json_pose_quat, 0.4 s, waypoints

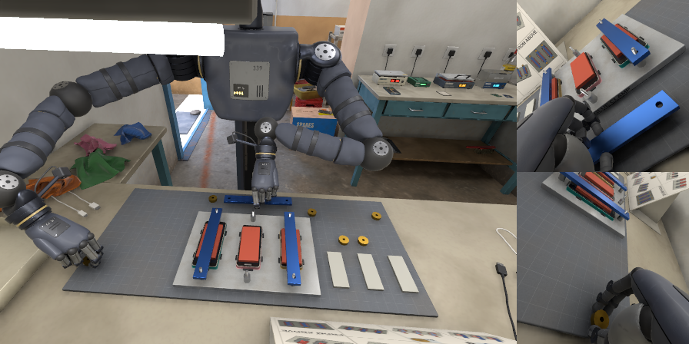R 581 -346 23, 0 0 -100, 26 97 0, 17, tips 15 30 124, 23 60 125, 6 63 125, -10 42 56, -22 42 51. L 360 45 16, 0 0 -100, -100 1 0, 13, tips 17 -27 107, 18 -65 108, 6 -44 65, -9 -40 58, -21 -40 53. Base. Camera 899 58 533, -80 -2 -60, -4 100 2
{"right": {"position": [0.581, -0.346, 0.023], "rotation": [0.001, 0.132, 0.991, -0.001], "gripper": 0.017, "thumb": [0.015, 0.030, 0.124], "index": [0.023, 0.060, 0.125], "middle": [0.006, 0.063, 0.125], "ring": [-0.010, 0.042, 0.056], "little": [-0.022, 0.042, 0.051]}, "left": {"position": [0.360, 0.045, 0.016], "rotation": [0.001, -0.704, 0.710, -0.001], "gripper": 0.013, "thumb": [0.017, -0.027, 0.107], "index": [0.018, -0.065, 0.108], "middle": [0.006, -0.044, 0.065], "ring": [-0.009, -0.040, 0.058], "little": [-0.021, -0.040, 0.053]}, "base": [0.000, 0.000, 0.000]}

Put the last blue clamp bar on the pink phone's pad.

{"right": {"position": [0.580, -0.346, 0.023], "gripper": 0.002, "thumb": [0.017, 0.046, 0.119], "index": [0.022, 0.052, 0.123], "middle": [0.006, 0.056, 0.122], "ring": [-0.010, 0.042, 0.057], "little": [-0.021, 0.042, 0.051]}, "left": {"position": [0.408, 0.040, 0.071], "rotation": [-0.002, -0.530, 0.848, 0.000], "gripper": 0.000, "thumb": [0.018, -0.033, 0.104], "index": [0.020, -0.056, 0.104], "middle": [0.006, -0.045, 0.063], "ring": [-0.010, -0.041, 0.057], "little": [-0.021, -0.041, 0.051]}}
